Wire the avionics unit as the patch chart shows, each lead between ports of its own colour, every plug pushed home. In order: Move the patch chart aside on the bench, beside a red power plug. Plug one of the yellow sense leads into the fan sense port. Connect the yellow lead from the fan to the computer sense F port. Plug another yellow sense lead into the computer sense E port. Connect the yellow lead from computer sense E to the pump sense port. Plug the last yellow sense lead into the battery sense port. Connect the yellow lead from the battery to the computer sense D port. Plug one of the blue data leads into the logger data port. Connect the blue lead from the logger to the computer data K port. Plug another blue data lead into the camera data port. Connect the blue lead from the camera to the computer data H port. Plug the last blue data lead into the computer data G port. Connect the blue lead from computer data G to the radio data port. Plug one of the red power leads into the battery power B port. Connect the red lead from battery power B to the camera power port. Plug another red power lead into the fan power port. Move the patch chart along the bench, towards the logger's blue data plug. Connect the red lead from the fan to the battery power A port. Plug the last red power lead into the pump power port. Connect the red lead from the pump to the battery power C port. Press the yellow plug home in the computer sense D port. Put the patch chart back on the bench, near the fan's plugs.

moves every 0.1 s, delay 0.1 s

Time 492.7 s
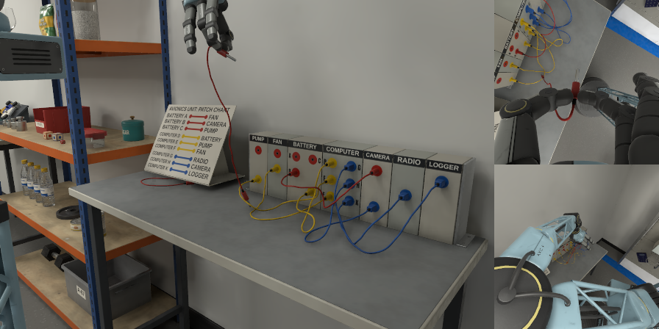C514 R480485500525593472462482409006t500482659i530600674m500511661r470593677e353388539

Re506476484
Re507477484
Re507478483
Re507479483
Re507480483
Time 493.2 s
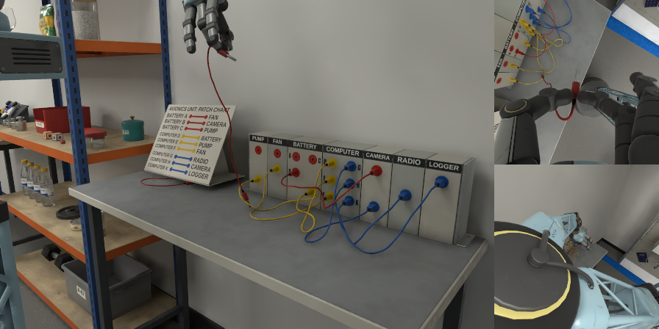C514 R480485499525593472462483409006t500482659i530596676m500511661r470594677e357376530

Re508480484
Re509481484
Re509482484
Re509484484
Re509484484
